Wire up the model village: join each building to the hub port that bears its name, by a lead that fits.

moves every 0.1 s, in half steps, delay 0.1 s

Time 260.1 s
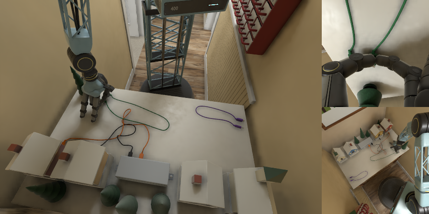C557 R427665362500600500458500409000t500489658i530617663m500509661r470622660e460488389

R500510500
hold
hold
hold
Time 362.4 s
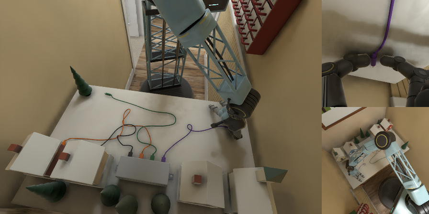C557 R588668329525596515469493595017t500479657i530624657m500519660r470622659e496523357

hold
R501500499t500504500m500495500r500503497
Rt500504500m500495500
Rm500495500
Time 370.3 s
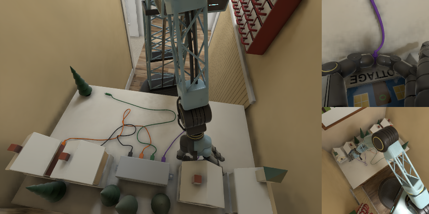C557 R541663283518593467596476487003t500485658i530603673m500512661r470595677e506500362

R499500490
R497500489
hold
R499502490
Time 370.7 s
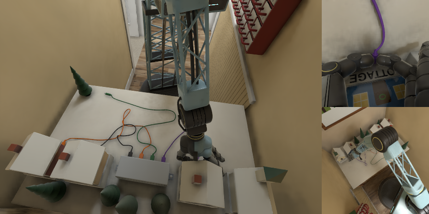C557 R541663282518593467596477487003t500485658i530603673m500512661r470595677e507500362

hold
R499504490
hold
R497502489
R499502490
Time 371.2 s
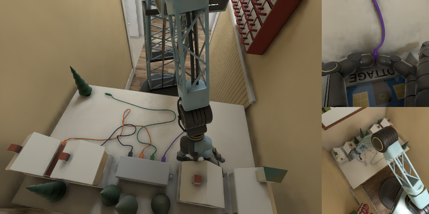C557 R541663281518593467596477487003t500485658i530603673m500512661r470595677e507501362

hold
hold
R500502497t500506497i500503498m500489494
R501502501t500499500i500501500m500499500
R504504507500498497500m500501500
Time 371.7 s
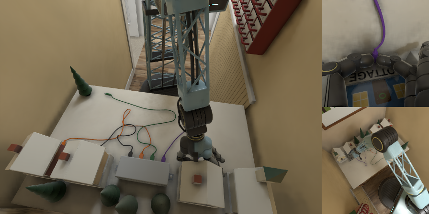C557 R541663281518593467596477487003t500485658i530603673m500512661r470595677e507501362

R507504513500496494500t500499500
R505506517504492499500t500499500i500501500m500502500
R505504517508492506500t500498500m500502500r500502499
R505506517511494511500t500496500i500505497m500505500r500509496
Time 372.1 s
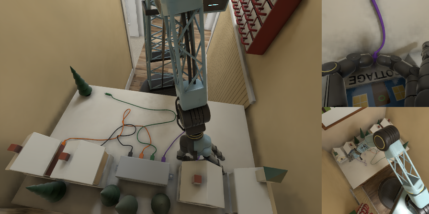C557 R541663283520592468596475490006t500484658i530604673m500513661r470595677e503501363

R504506518514496514500t500501500i500521484m500497499r500530480
R503506514513498516500t500501500m500494499
R500504506510498516500m500494499
Rm500494500
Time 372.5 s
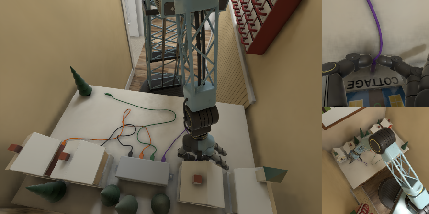C557 R542665287513596476599485492006t500483658i530620662m500512660r470618662e513500362

R499500501501500504500m500494500
hold
Rt500502499m500497498
R500500500t500505498i500498502m500493495r500497503
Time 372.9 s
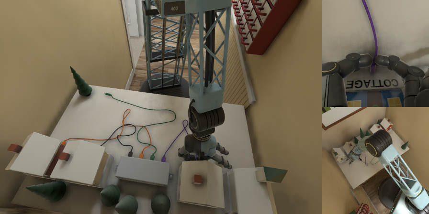C557 R542665287509597478599489492003t500483658i530625657m500509662r470624657e518500361

Ri500495504r500494505
Ri500495504r500493506
Ri500496503m500494497r500492506
R499500499i500494504r500494505
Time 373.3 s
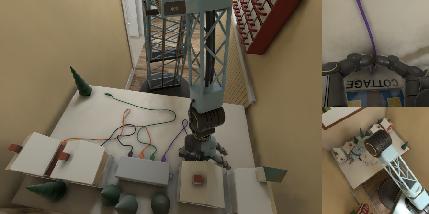C557 R542665287509597478599489492000t500485658i530621660m500508661r470621660e518500361

R497500494i500494505
R494498489i500495504r500497502
R495498483r500499501
hold
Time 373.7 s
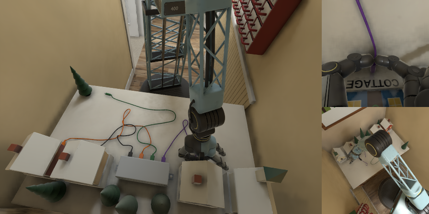C557 R542665287509597479599489492000t500485658i530614665m500508661r470614666e517500361

R496498487
R496498487r500501499
R497498486r500502498
hold
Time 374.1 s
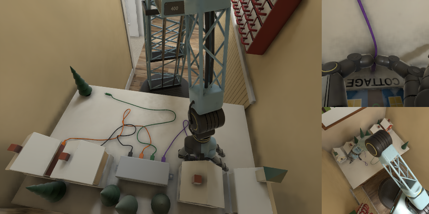C557 R542665286509597479599489492000t500485658i530613666m500509661r470614666e517500361

R496498484r500499500
R496496484r500498501
hold
R496496484499500501500
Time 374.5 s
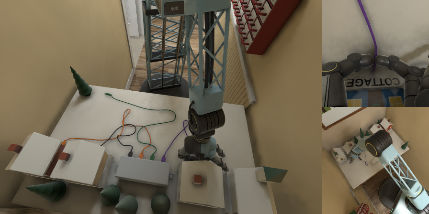C557 R542665286509597479599489492000t500485658i530613666m500509661r470613666e517500361

R497496486
hold
hold
hold
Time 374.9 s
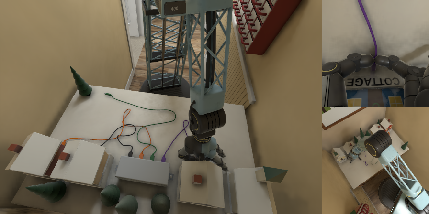C557 R542664286508597479599490492000t500485658i530613666m500509661r470613666e518500361

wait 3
R497496483
hold
R499498484
R500498489
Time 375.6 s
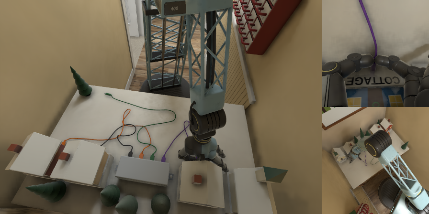C557 R542664285508597479599490492000t500485658i530613666m500509661r470613666e518500361

R502498487
R500498486
R499498484
hold
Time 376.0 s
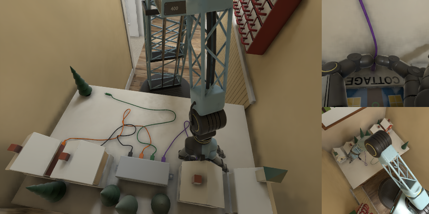C557 R542664285508597479599490492000t500485658i530613666m500509661r470613666e518501361

hold
R500498494t500502499i500501499m500494497r500501499
R501498504t500500499i500505496m500500498r500506496
R501496510t500497500i500510492m500506499r500509493
R500490514t500497500i500510492m500507499r500509493
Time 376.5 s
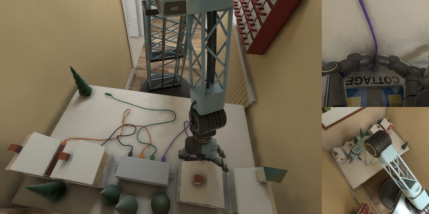C557 R542664285508597478599490492001t500485658i530614665m500509661r470615664e518500361

R498472521t500497501m500507500r500506495
R495456532500502500500t500500501m500502500r500504497
R477456559500510500500t500497500m500503500
R454468584501520501500t500496500m500503500
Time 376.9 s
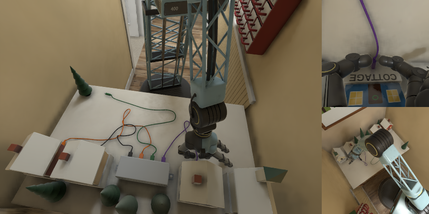C557 R541659289508597478599490491011t500482658i530624658m500516660r470624657e518494364

R432476600501528501500
R422478604501534501500m500502500
R413482602501540501500
R406488595501544501500
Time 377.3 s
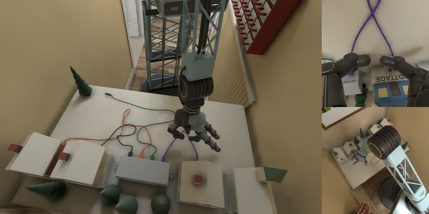C557 R529653308503597477596490473017t500479658i530624657m500519660r470625657e520480372

R400494584501548501500
R395500575500552503500
R395504575500554503500
R396504579500554503500
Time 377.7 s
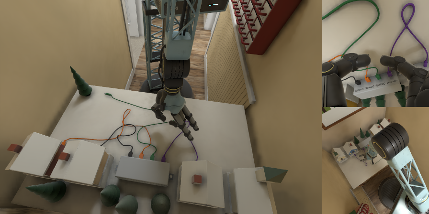C557 R511651325496597477584490447018t500478658i530624657m500519660r470625657e518474377

R393500579501554504500
R392498578501554504500
R390500574501554501500
R387504571501552501500
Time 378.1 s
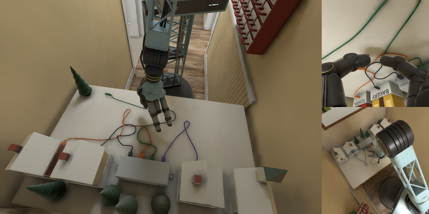C557 R485652343485597480553491416018t500478658i530624657m500519660r470625657e513472378

R382508571501552504500
R386512572501550504500
R389514569500550503500
R390518565501550501500
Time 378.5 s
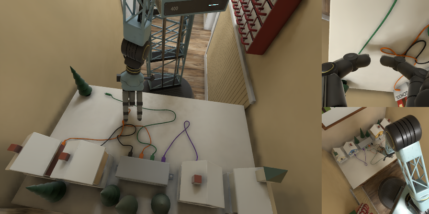C557 R462653358478597488518492402018t500478658i530624657m500519660r470625657e501474380

R396518560501546501500
R409514553501540501500
R429512542501530501500
R450510526501520501500
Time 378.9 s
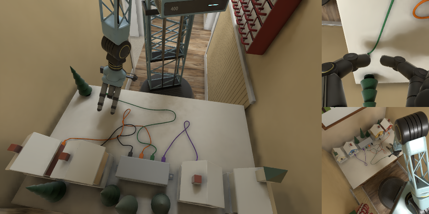C557 R440657371475597496485492401018t500478658i530624657m500519660r470625657e487478381

R474506511500510503500
hold
hold
R503500500500500500500
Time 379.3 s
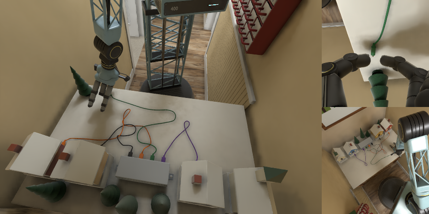C557 R433658375474596499476492403018t500478658i530624657m500519660r470625657e483480381

R500502500
R496510501501500499500
R490520501503502500500
R493528501503502500500
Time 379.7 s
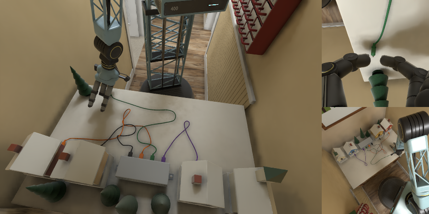C557 R433659375474597499476492403018t500478658i530624657m500519660r470625657e482481381

R499530499503502500500
R501528499
R501524499
R500518500
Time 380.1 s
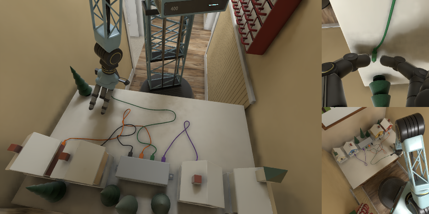C557 R432664375474597501474494404018t500478658i530624657m500519660r470625657e482487377

R500514500
R500510500
R500508500
R500506500
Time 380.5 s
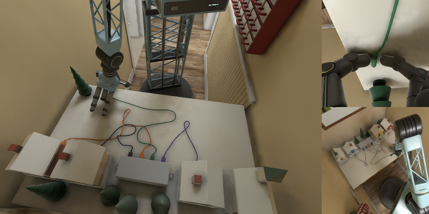C557 R432668375474597501474494404017t500479658i530624657m500519660r470625657e481489376

hold
R500504500
hold
Rt500501501m500498500
R500502500t500504501m500495500
Rm500495500
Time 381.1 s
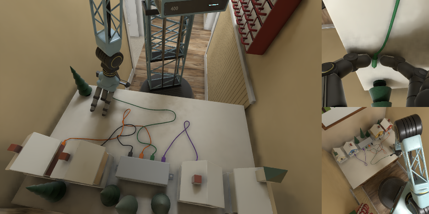C557 R432668375474597502474495404016t500479657i530624657m500518660r470625657e481490376

R500500497t500504501m500495500
Rt500503501m500495500
Rt500503501m500495500
Rt500500499m500497498
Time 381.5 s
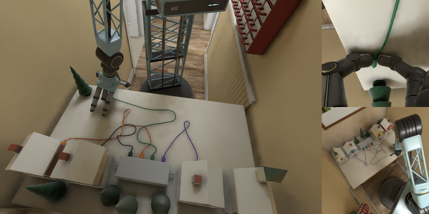C557 R432668375474597501474495404006t500483658i530624657m500513661r470625657e481490376

R500496500t500501499i500497503m500496497r500498502
R500490500t500503499i500495504m500494497r500496503
R501482501t500503499m500495498r500496503
R503476500t500504498r500497503
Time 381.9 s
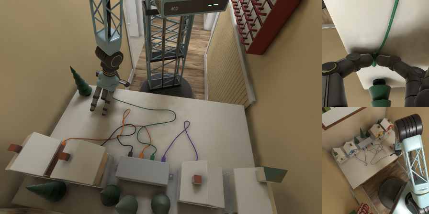C557 R432667375474597501474494404005t500483658i530620661m500511660r470622660e481489376

R507468499i500494504m500494498r500492506
R511464497t500505497i500492506m500494497
R510474499i500492506m500492496r500492506
R503490500t500506497i500492505r500492505
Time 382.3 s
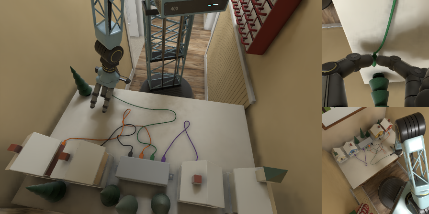C557 R433661374474597501474494404004t500484658i530615665m500511660r470615665e484483378

Ri500492505m500491495r500492505
Ri500492505r500492505
Ri500492505r500492505
R503500497i500492504r500492505
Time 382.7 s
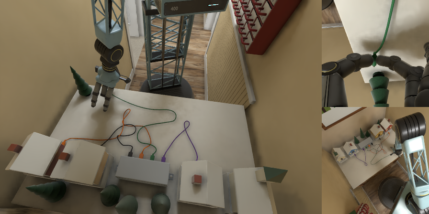C557 R434660374474597501474494404004t500484658i530604672m500511660r470605671e485482379

R519496487500492500500
R540492475499482501500i500496502
R567488463497472500500i500497501r500499500
R585486453497466500500
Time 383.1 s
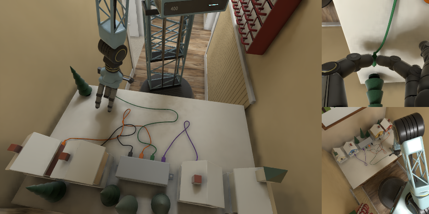C557 R439659371474596498482494402004t500484658i530597675m500511660r470598675e488481378

R597486447496462501500t500507496m500490495
R602488445496462501500t500508495m500488493r500498501e562484492
R605492447497462500500t500508496i500499501m500489494r500497501
R604494452496462499500t500508495m500488493
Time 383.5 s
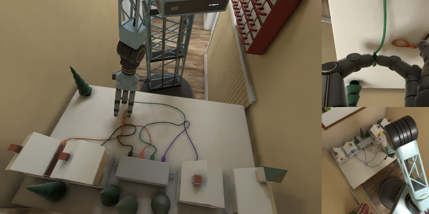C557 R459656359475596489509491401004t500484658i530595676m500511660r470597676e501477377

R605496456496462499500t500507496m500489494r500497501
R604492457496464499500t500508495m500488493r500499500
R601496457496464499500t500509495m500486492
R599500462496466499500t500511494m500484491
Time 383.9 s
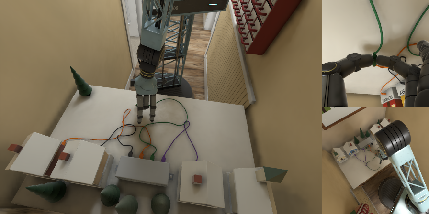C557 R481655350479596480535489407004t500484658i530594677m500511660r470594676e513475376

R599500462496466499500t500512493m500482489
R602496462496466499500t500513492i500501499m500480488
R605494462496464499500t500511493m500482489
R605494462497466497500t500512492m500480487
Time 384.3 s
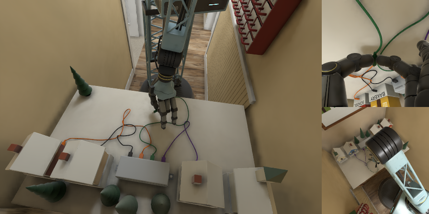C557 R502655342486595474557486419004t500484658i530594677m500511661r470594676e525475375

R604498460497466497500
R601502457497466497500
R598504454497466497500t500511493i500499501m500482489
R597504447497468497500t500512492m500481488
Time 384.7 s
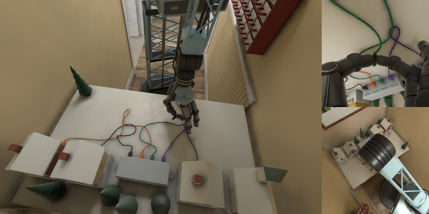C557 R522654334493595470573484433004t500484658i530595676m500511661r470594676e536475376

R595504440496470496500m500480487
R594506433496470496500
R591508430496472496500
R590512429496474496500
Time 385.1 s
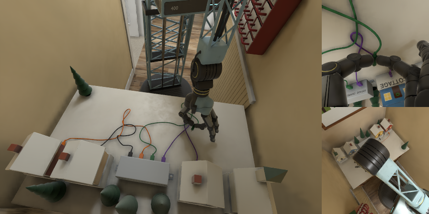C557 R544656320503594467587482454004t500484658i530594677m500511661r470594676e542478374

R587512429497476494500
R587512429497474494500
R586508427497474494500
R586510427497474494500
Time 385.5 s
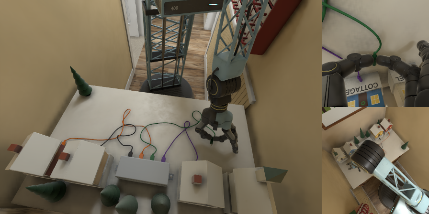C557 R563658305511594467593479471003t500484658i530594677m500511661r470594676e543485370

R583510427497476494500
R573512429497480494500
R549512438497486494500
R526510447497492494500
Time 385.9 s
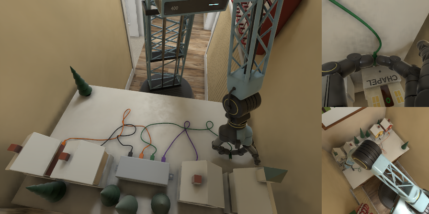C557 R580661290519593468596476486003t500484658i530594677m500511661r470594676e540494364

R512508458
R506508466499500496500
R504506482t500510494m500485491
Rt500506496i500499500m500491494r500499501
